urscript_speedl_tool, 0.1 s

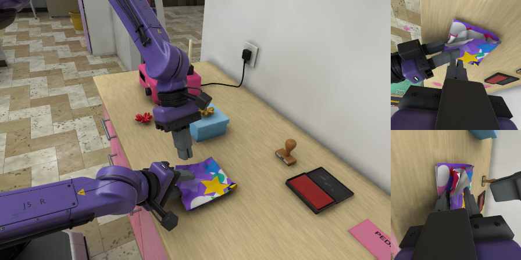R 5 481 416, 60 54 59, 39 -84 37, 34. L 2 405 442, 23 93 -30, 79 0 61, 3. Camera 517, 4 60 80, 100 -7 0

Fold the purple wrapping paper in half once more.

speedl(in_tool([-0.002, -0.019, 0.009, 0.01, 0.02, 0.00]), a=5) # right
rq_move(187) # right
speedl(in_tool([0.000, 0.000, 0.000, 0.00, 0.00, 0.00]), a=5) # left
rq_move(237) # left
